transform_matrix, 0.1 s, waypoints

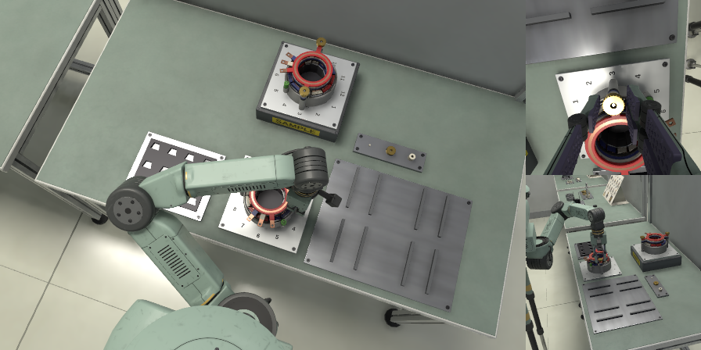R 547 -28 117, 0 0 -100, -99 14 0, 32. Base. Camera 246 -37 1193, 30 11 -95, 33 -94 0
matrix: -0.138 -0.990 -0.002 0.547 -0.990 0.138 0.000 -0.028 0.001 0.002 -1.000 0.117; gripper: 0.032
base: 0.000 0.000 0.000

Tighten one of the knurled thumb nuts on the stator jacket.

matrix: 0.742 -0.670 -0.002 0.546 -0.670 -0.742 -0.003 -0.027 0.000 0.003 -1.000 0.117
